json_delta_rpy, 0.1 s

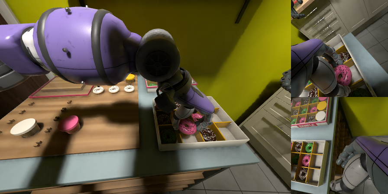R 411 -440 181, -41 68 -61, 81 -3 -59, 39, tips 15 20 124, 21 74 125, 4 74 125, -12 75 122. L 375 -141 73, -1 0 -100, 1 100 0, 49, tips 15 -14 124, 24 -78 125, 6 -80 125, -10 -42 59. Base. Camera 221 -6 322, 76 -5 -65, -7 -100 0

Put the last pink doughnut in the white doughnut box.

{"left": {"position": {"x": -0.9, "y": -3.5, "z": -1.2}, "grip": 0.36}}
